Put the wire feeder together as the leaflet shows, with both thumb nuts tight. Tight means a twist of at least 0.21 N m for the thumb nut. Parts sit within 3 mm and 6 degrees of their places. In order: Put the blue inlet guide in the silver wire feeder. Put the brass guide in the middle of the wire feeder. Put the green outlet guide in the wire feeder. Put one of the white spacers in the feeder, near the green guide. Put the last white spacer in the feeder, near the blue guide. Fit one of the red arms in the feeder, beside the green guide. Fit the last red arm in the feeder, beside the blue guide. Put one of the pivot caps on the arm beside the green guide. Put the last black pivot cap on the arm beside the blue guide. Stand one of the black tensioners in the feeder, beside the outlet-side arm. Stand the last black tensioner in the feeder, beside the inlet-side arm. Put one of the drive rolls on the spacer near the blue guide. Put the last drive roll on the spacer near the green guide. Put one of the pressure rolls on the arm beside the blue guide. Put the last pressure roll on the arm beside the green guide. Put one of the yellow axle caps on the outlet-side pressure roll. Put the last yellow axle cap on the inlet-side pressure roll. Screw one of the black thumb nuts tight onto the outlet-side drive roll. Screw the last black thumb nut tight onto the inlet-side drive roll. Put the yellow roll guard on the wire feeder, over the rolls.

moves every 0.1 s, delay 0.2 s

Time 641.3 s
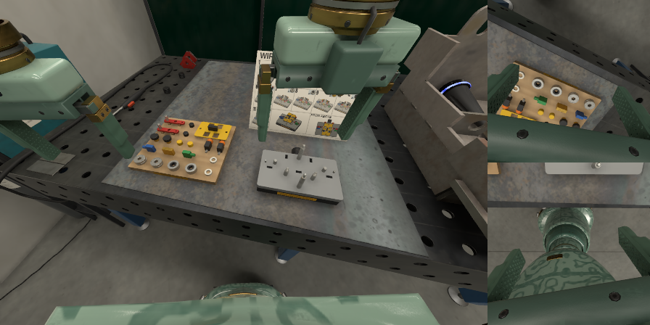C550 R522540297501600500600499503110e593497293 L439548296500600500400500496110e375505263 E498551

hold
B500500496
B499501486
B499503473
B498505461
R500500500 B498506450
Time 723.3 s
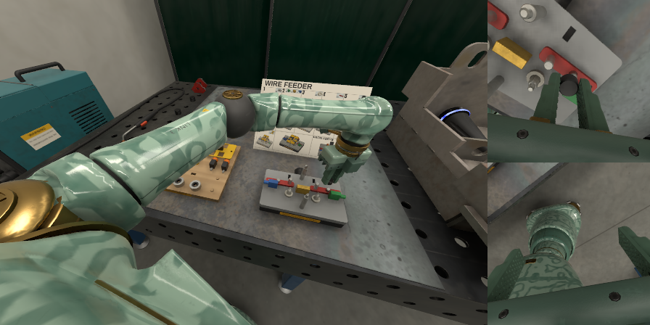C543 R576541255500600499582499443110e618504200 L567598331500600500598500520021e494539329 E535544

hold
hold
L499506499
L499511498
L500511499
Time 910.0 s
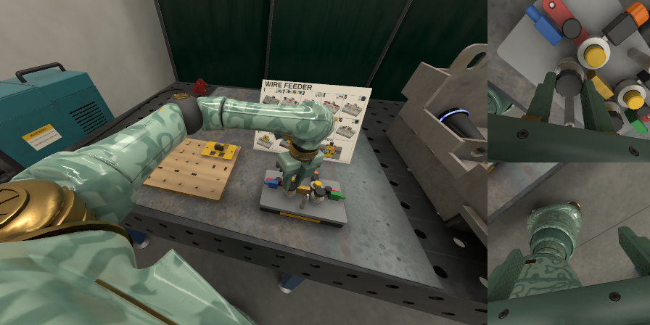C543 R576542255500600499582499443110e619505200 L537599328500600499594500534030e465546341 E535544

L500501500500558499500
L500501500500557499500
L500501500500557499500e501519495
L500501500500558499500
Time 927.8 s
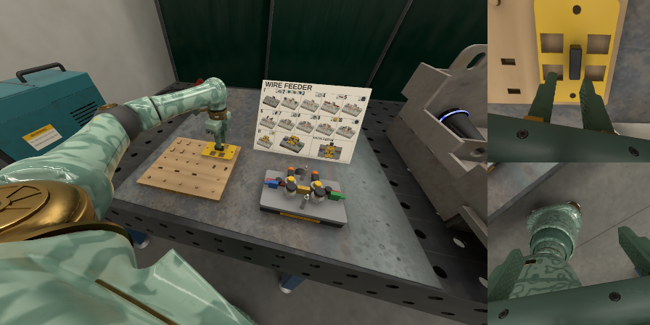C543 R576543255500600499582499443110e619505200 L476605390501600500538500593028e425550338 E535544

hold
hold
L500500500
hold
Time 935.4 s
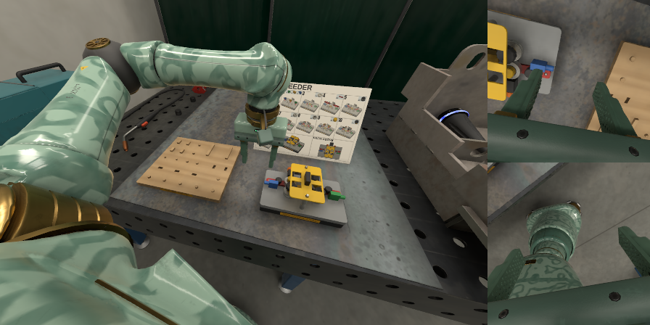C543 R576543255500600499582499443110e619505200 L510575330500600500403500524060e437520340 E535544

hold
hold
hold
hold
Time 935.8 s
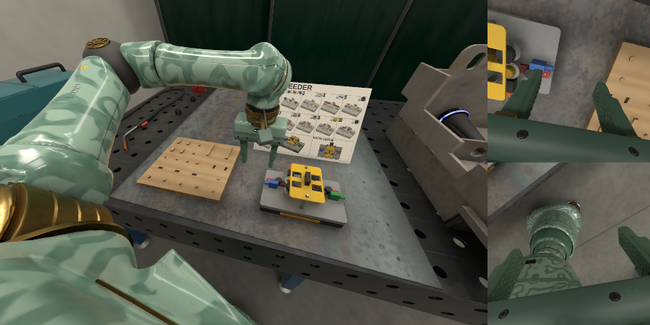C543 R576543255500600499582499443110e619505200 L510575330500600500403500524060e437520340 E535544

hold
hold
hold
hold
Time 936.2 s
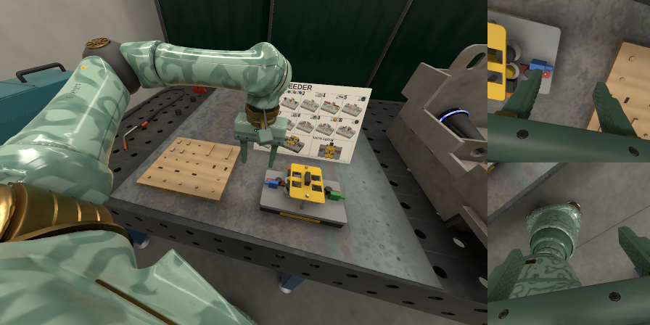C543 R576543255500600499582499443110e619505200 L510575330500600500403500524060e437520340 E535544

done
